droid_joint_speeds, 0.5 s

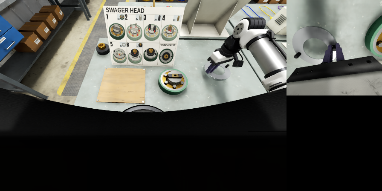R joints 94 99 -86 94 100 -94 -17, 612 -386 60, 0 1 -100, -31 95 1, 12. Torso joints 523. Base. Head 0 63. Camera 233 0 486, 45 0 -89, 0 -100 0

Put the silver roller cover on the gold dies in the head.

[-0.01, 0.13, 0.11, -0.04, 0.12, -0.10, 0.02, 1.00, -0.003, 0.000, 0.000, 0.000, 0.00, 0.00]
